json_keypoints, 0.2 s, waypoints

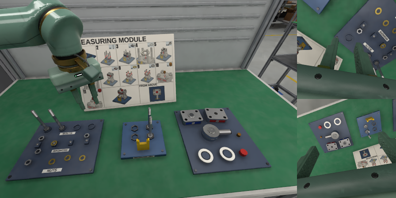R 330 -111 451, 0 0 -100, 0 100 0, 110. L 480 178 159, 0 0 -100, -58 82 -1, 30. Base. Camera 181 0 438, 75 0 -67, 0 -100 0
{"right": {"points": [330.3, -110.9, 571.4, 330.3, -175.8, 451.4, 330.2, -45.8, 451.4]}, "left": {"points": [479.0, 178.1, 279.2, 465.1, 197.9, 159.0, 494.0, 157.2, 159.3]}, "base": [0.0, 0.0, 0.000]}

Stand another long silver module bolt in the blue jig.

{"right": {"points": [330.1, -110.8, 571.5, 330.2, -175.8, 451.5, 330.0, -45.8, 451.5]}, "left": {"points": [485.0, 227.3, 280.7, 470.8, 247.8, 160.7, 499.7, 207.2, 160.7]}, "base": [0.2, 0.0, 0.000]}
